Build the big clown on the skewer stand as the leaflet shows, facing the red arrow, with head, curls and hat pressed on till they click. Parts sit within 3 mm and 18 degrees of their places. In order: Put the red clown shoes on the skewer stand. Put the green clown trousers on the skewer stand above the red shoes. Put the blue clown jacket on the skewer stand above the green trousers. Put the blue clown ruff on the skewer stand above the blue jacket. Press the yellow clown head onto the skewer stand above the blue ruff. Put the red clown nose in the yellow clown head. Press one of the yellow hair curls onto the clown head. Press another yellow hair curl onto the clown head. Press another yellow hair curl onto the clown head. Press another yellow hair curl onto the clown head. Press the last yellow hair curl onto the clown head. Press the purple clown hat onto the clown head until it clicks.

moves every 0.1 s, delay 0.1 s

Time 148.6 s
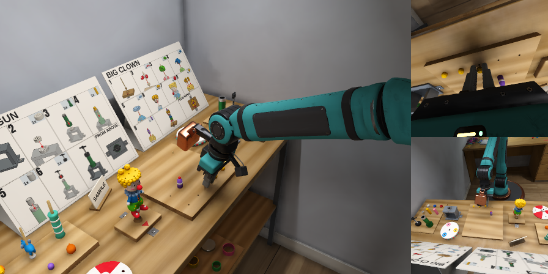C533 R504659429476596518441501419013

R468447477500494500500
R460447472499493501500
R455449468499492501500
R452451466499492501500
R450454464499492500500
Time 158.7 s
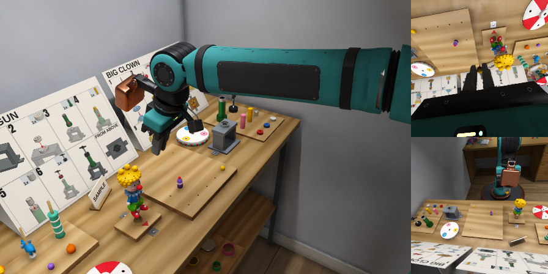C533 R472615406474595515453501412013

R455508459499496500500
R468517471499497501500
R481521483
R492516492
hold
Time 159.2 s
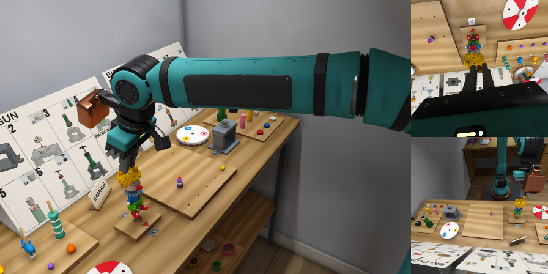C533 R457619393473595513457500409013

hold
hold
hold
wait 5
R502500500
R502501500501500500500
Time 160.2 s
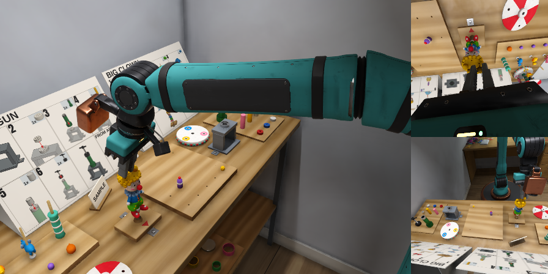C533 R457621393473595513458500409013

R502503500
R501505500
R501507500
R501509500
R502508500
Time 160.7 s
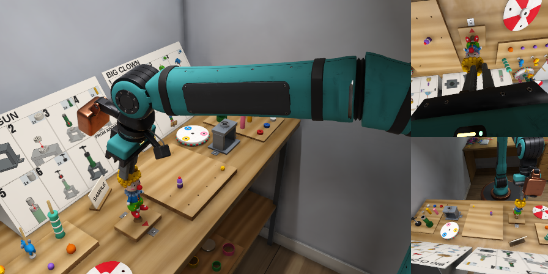C533 R457623393473595513458501409013

R502507500
hold
hold
R501502500
hold
hold
